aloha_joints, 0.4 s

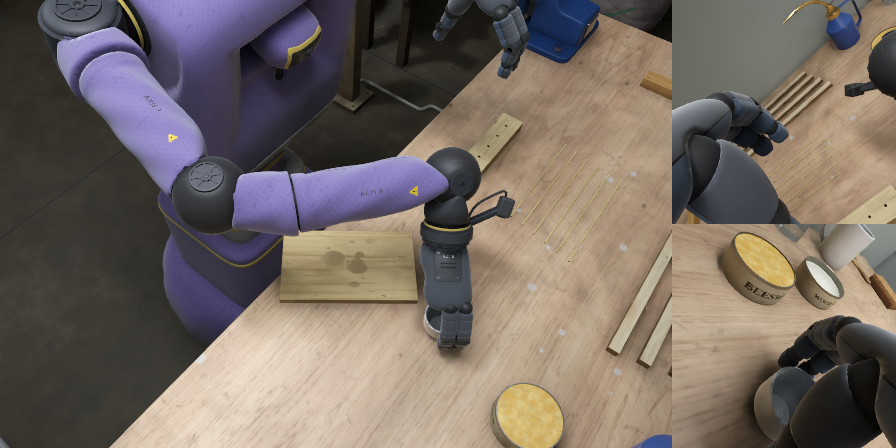R joints 91 18 -84 69 46 -98 101, 662 -182 28, 0 1 -100, 61 -80 -1, 78, tips 17 -6 105, 26 87 106, 7 87 106. L joints 122 17 -80 96 77 -97 77, 518 31 272, 0 0 -100, -100 0 0, 83, tips 17 11 104, 26 -92 107, 7 -92 107. Torso joints 279. Camera 747 -543 729, -35 44 -82, 78 63 1
[2.125, 0.304, -1.401, 1.684, 1.347, -1.690, 1.347, 1.00, 0.017, 0.011, 0.104, 0.026, -0.092, 0.107, 0.007, -0.092, 0.107, 1.584, 0.310, -1.472, 1.212, 0.801, -1.713, 1.769, 0.94, 0.017, -0.006, 0.105, 0.026, 0.087, 0.106, 0.007, 0.087, 0.106, 0.279]

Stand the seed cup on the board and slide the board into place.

[2.125, 0.304, -1.401, 1.684, 1.347, -1.690, 1.347, 1.00, 0.017, 0.011, 0.104, 0.026, -0.092, 0.107, 0.007, -0.092, 0.107, 1.581, 0.346, -1.466, 1.236, 0.798, -1.709, 1.759, 0.93, 0.017, -0.007, 0.105, 0.026, 0.087, 0.106, 0.007, 0.087, 0.106, 0.279]
